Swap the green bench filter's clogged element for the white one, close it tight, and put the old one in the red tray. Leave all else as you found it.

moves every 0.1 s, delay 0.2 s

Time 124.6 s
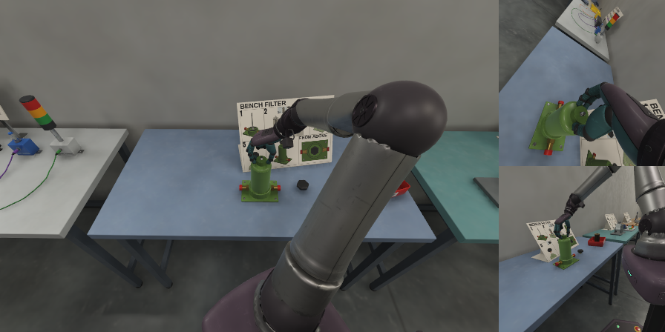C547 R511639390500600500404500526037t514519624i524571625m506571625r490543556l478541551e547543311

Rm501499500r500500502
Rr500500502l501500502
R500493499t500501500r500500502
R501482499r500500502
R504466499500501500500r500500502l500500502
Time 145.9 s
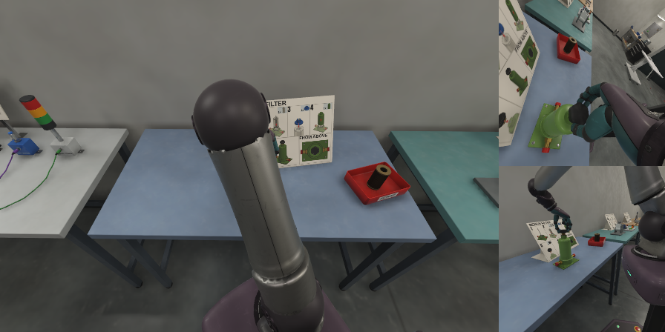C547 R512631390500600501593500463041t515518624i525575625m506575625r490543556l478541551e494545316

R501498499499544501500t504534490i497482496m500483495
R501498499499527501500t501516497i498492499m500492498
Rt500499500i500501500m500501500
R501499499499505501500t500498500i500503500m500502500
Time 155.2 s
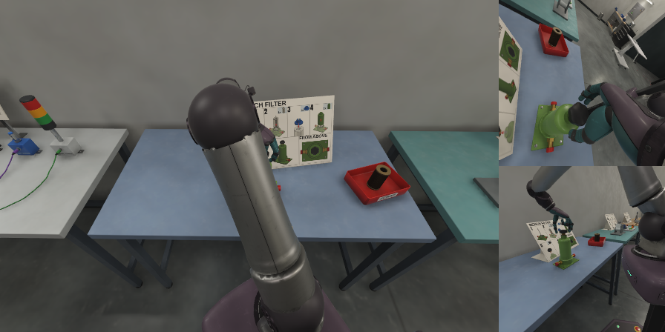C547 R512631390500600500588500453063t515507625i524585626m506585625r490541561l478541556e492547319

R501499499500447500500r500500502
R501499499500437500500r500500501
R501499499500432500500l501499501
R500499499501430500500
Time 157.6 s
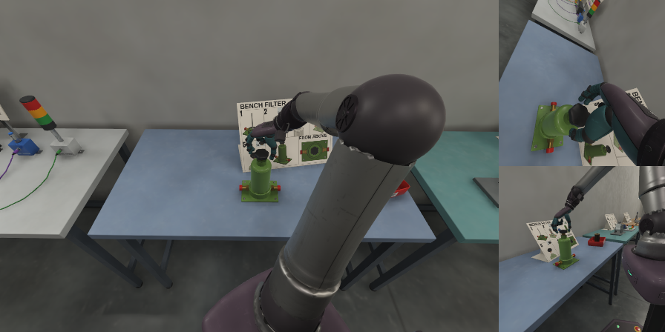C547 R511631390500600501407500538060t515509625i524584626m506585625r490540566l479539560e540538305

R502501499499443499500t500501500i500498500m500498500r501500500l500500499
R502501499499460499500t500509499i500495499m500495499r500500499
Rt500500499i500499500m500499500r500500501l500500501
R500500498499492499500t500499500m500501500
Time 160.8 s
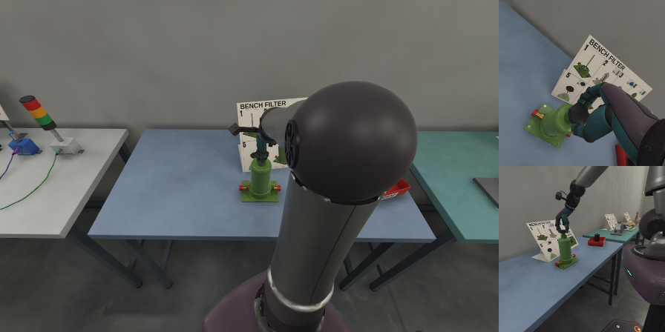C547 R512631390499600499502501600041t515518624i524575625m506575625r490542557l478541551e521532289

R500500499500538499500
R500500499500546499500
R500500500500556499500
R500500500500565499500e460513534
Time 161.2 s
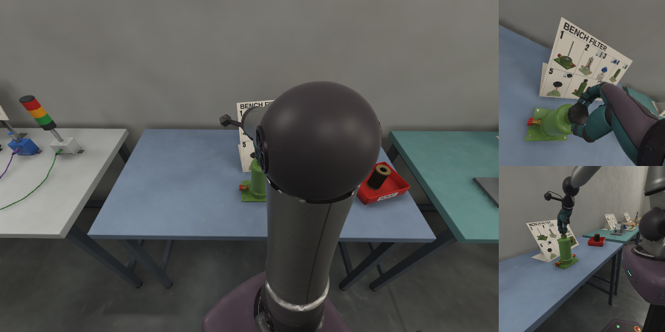C547 R512631390499600500542501591041t515518624i524575625m506574625r490542556l478541551e515532289

R500500500500570499500
R500500500500572499500
R500500500499572499500
R500499500499572499500
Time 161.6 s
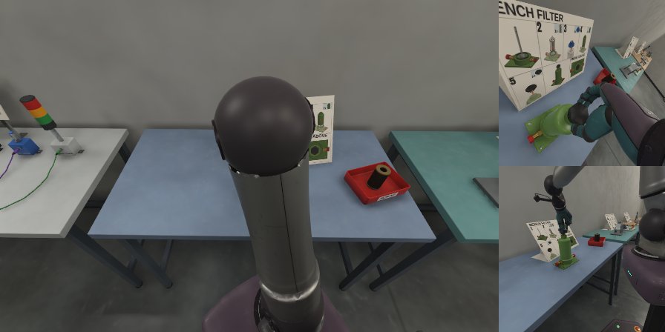C547 R512631390499600500592501540041t515518624i524575625m506574625r490542556l478541551e504535299

R500499500499571500500
R500499500499561500500
R500499500499546500500t504534490i498481496m500484495r500501499l500501500
R501499499499528500500t502516497i499491499m500493498
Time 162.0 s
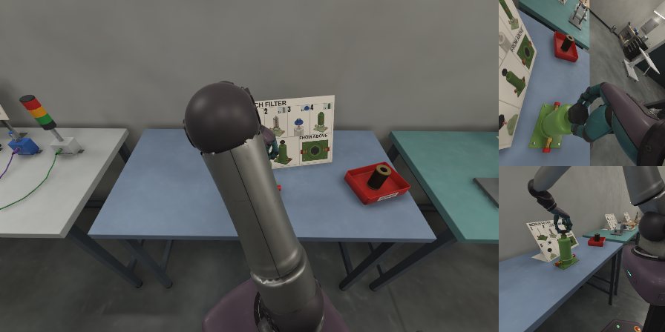C547 R512631390500600501591500460041t515518624i524575625m506574625r490542556l478541551e492545315

R501499499t500499500i500501500m500501500r500499500l500499500
Rt500498500i500503500m500502500r500499501l500499500
Rt501496500i500504500m500504500
Rt501490500i500510500m500510500r500500503l501499502
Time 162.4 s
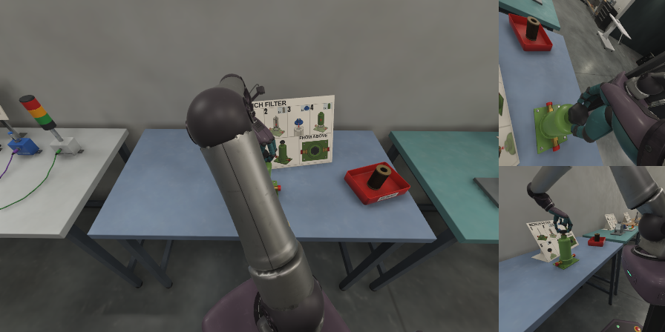C547 R512631390500600500574500432045t514516624i524577626m506576625r490542556l478541551e490551323

Ri500507500m500508500r500499504l501499505
Rt500496500i500503500m501504500r500499507l501499505
hold
R500500499500489500500t500502500r500500504l500500502
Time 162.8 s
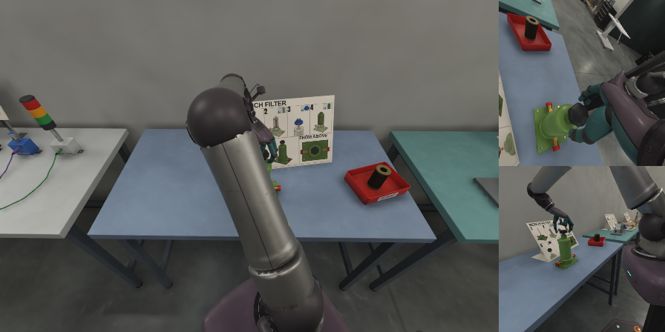C547 R512631390500600500573500432063t515507624i524585626m506584625r490541560l478540554e490551323

R500500499500473500500l500500502e505487483
R500500499500455500500r500500502
R501499499500442500500l500500502
R501499499500435500500
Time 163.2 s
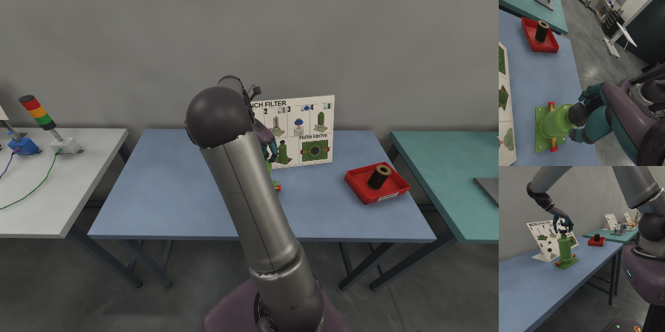C547 R512631390500600500584500445060t515509624i524584626m507584625r490541565l478539558e490550321

R501499499500431500500l501500501
R500500499500430500500
R500500499501430500500
R500500499501431500500
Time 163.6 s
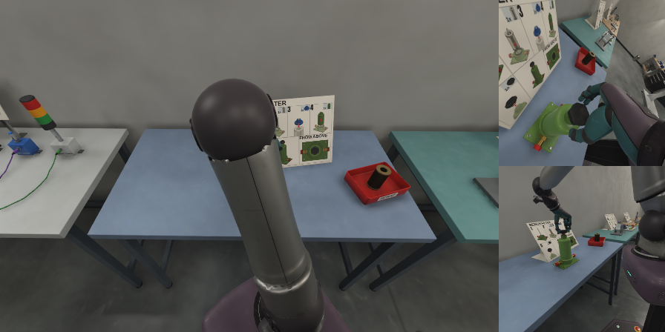C547 R512631390500600499599500516060t515509624i524584626m507584625r490540566l479539559e497540308

R501499499501433500500
R501499499501440500500
R501499499501451500500
R501499499501461500500
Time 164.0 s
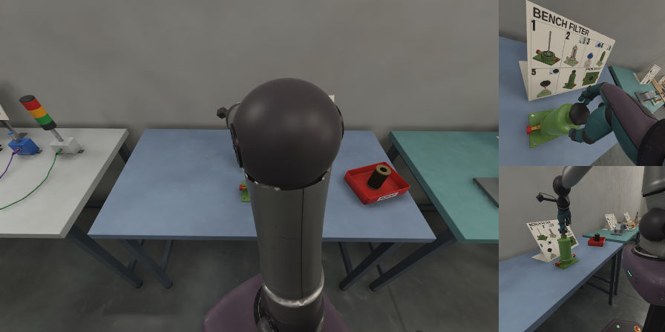C547 R511632390500600499558501581060t515509624i524584626m507584625r490540566l479539559e509533294

R501499499501466501500e519498494
R502499500501468501500
R503499500500468500500
R502498501501468500500e520500504
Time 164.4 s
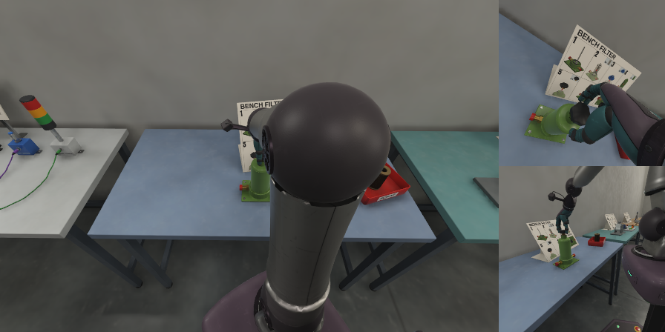C547 R511632390500600499515501599060t515509624i524584626m507584625r490540566l479539559e516532289

R501498501501468500500
R501499500501467501500
R501499500500462501500
R500499500500456501500
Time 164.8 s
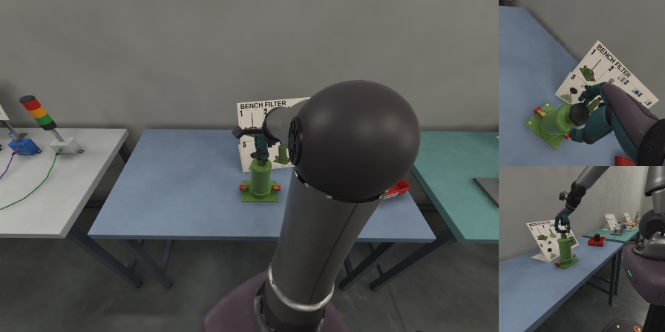C547 R512632390501600499480501598060t515509624i524584626m507584625r490540566l479539559e522532290

R500499500500450501500
R500499500501442501500
R501499499501436501500
R501500499500431501500
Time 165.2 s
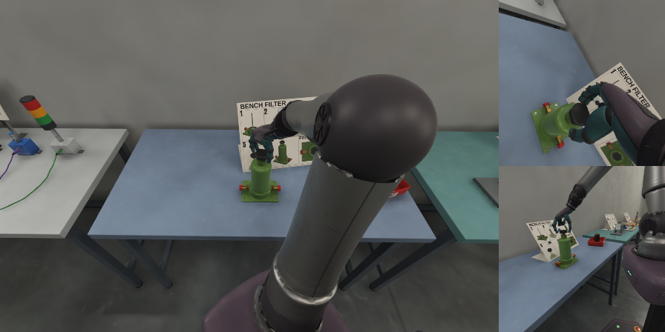C547 R511632390501600499435501576060t515509624i524584626m507584625r490540566l479539559e530534295

R502500499500432500500t500501500i500501500
R502501499499437500500t500511499i500496499m500495499r500500499l500500499
R502501499499447500500t500504500i500496500m500497500r500499500l500499500
R501501498499465500500t501514499i500493500m500492499r500500499l500500499
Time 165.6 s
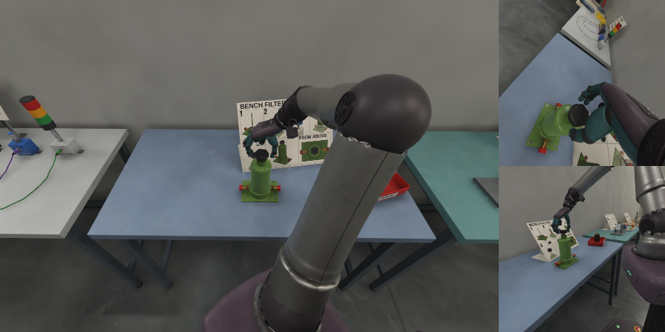C547 R511631390500600501400500509060t515509624i524584626m507584625r490540566l479539559e541540310

Rt500498500i500499500m500500501r500500501l500500501
Ri500501500
R500500498t499495501
Rt499497500m500501500
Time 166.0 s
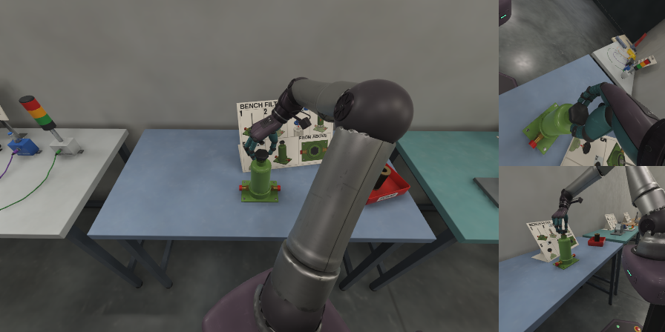C547 R512632390499600500404499471048t516516624i524579625m507579625r490540566l479539559e545547320

Rt500499500
R500499499500498499500t500501500
R500499498500494499500t500502500i500499500m500498500
R500499498500492500500t500505500i500495500m500495500
R500500499t500505500m500495500
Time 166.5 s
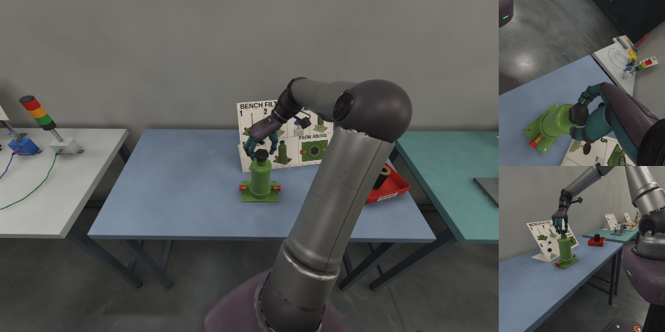C547 R512632390500600500405500470053t515512624i524581626m507581626r490540566l479539560e545547321

Rt500505500i500495500m500494500
Rt500499500i500498500m500499500
R500500499500509500500t501514498i499493499m500493498r500500498l500500499
R500500499500524500500t502529493i499486497m499486495r500500497l500500497
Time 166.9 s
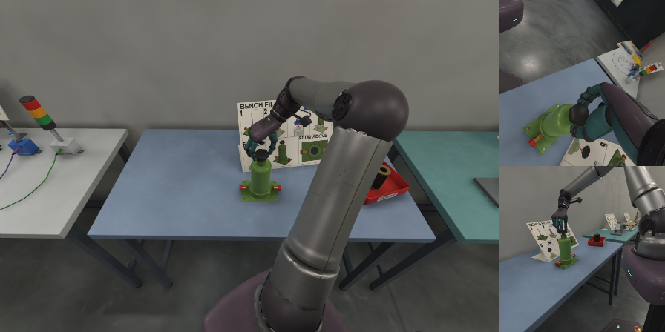C547 R512632390500600500407500463046t515516625i524577626m507577626r490540566l479539560e545548322

R500500499500541500500t503539487i498481495m499482493l501500497
R500499499500555500500t503537488m499482494r500500497
R500499499500562500500t503538487i498480495m499480493r500500497l501501498
R500499499501566499500m499481494r500500497l500500498
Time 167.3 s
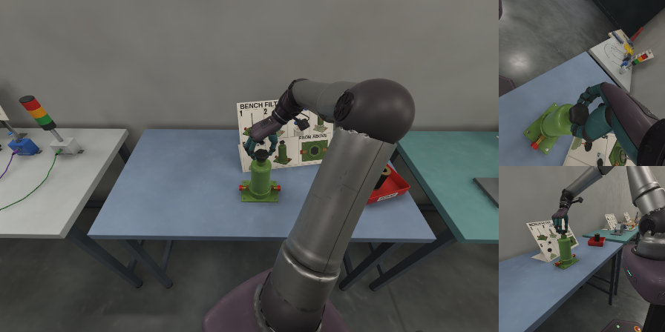C547 R512632390500600499401500484042t515518624i524575625m506575625r490540564l479539557e544545318

R500499499501566499500r500500497l500500498
R501499499501566499500t504538487r500500497l500500498
R501499499501560500500
R501499499501550500500m500480494r500501497l500501498
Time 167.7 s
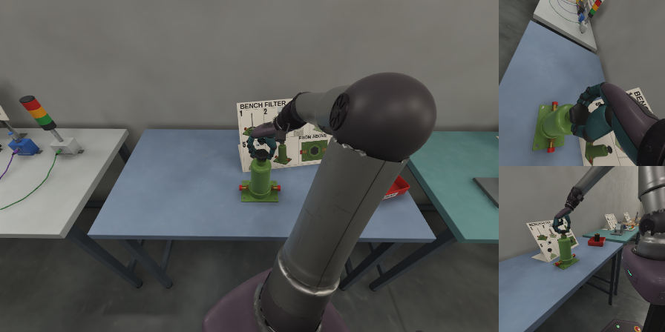C547 R511632390500600499416501554042t514518624i524574625m506575625r490540561l479539555e535536302

R501499499501541500500
R501499499500536500500
R501500499500533499500r499501499l500501499
R501500499500532499500
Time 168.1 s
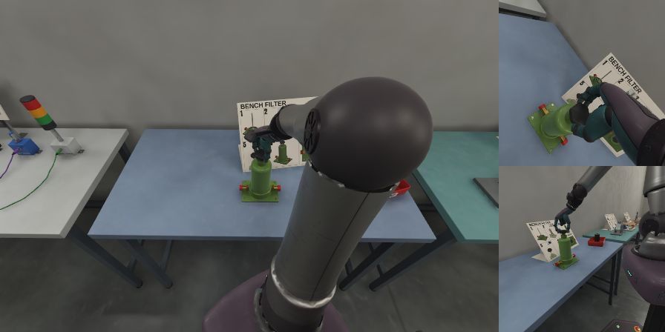C547 R512632390500600500464500593042t514518624i525574625m506576625r491541557l479540552e526532292

R501500498500532499500e480500495
R501500498500532500500t505538487i497480495r500502499
R501500498499534500500
R501500498499539499500
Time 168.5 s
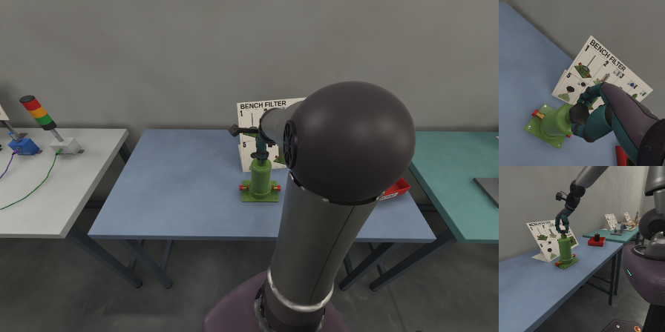C547 R512632390500600500501500600042t514518624i525574625m507576625r490542556l478541552e520532289

R501499499499542498500
R501499499500548498500
R501500499500556499500
R501500498500562499500e462513534
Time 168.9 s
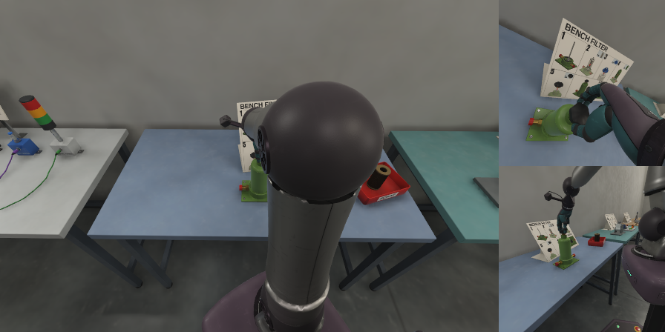C547 R511632390499600500541501591042t515519624i524575625m507576625r490543556l478541551e514532290

R501500498499566499500
R501499498499567499500
R501499498499567500500
R500499498499559500500
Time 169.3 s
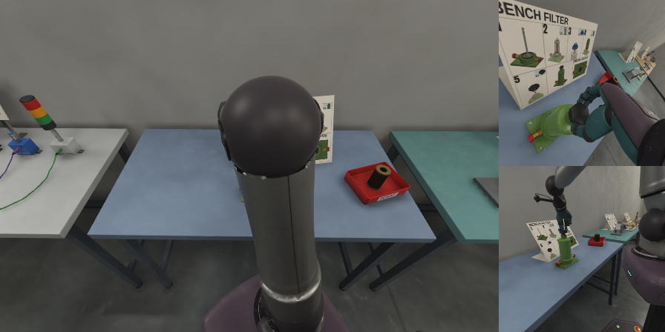C547 R512632390499600501589500546042t515518624i525575625m507575625r490543556l478541551e504536299

R500499498499545500500
R500499498499529500500t502520496i498490498m500490497
Rt499500500i500499500m500499500
Rt500498500i500502500m500502500
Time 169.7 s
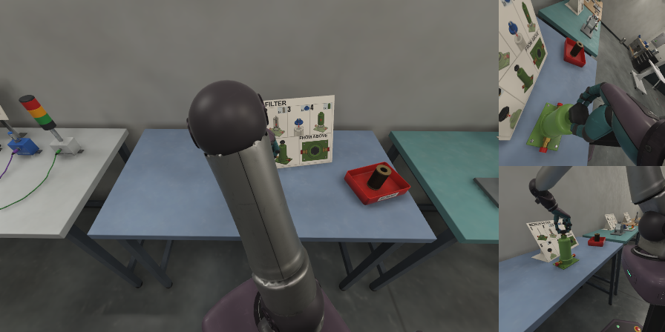C547 R512632390500600501597500478042t516518624i525575625m507575625r490543556l478541551e494543313

Rt499496500i500504500m500504500
Rt499490500i500510500m500510500r500499502l500499502
Ri499510500r500496503l500499504
Rt499496500i499504500m499504500r500499505l500499503
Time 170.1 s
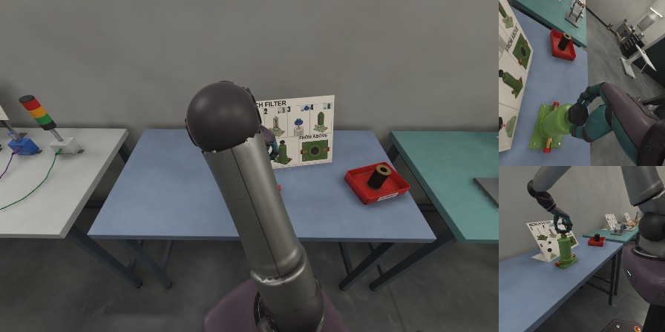C547 R512632390500600500594500465048t517515624i525577625m507578626r490543556l478541551e492545316

R501500500r500499503l501498503
R501500500500492500500t500502500r500500502l501498503
R501500500500477500500r500501504l501499503
R502499499500459500500t500501500r500501504
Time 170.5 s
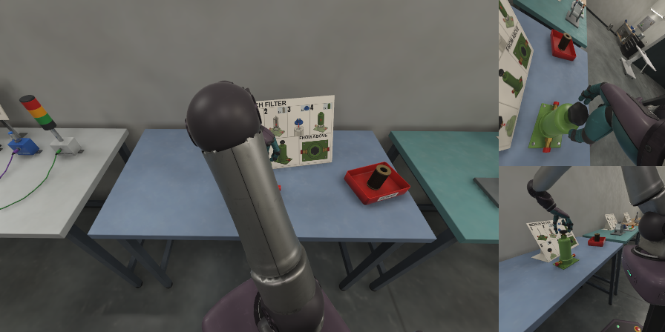C547 R512632390500600500594500465062t515508625i524585625m506585626r490541560l478540555e492545316

R502498499500444500500l500500502
R502499499500436500500r500500502
R500499499500431500500r500499501l500500501
R500500499501431500500
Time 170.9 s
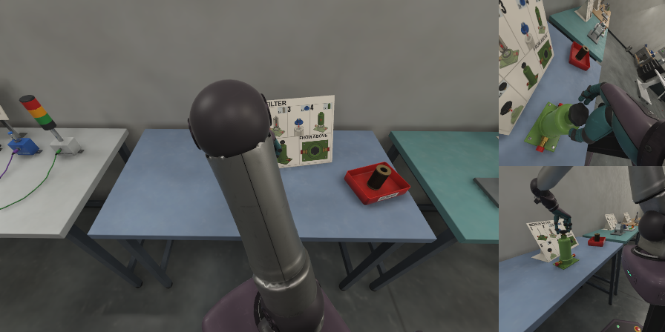C547 R512632390500600500600500502061t515509625i524584626m506585626r490541565l479539558e496541308

R500500498501431501500r500499501
R500500498501437501500
R500499499501448500500
R501498500501459500500
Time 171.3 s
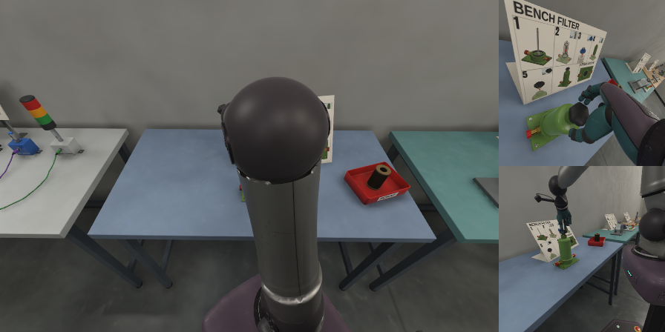C547 R512632390500600499569501572061t515509625i524584626m506585626r490540566l478539559e509534294

R501499500501465500500e519498494
R502499500501468501500
R503499499501468500500
R502499500501468500500e520500503
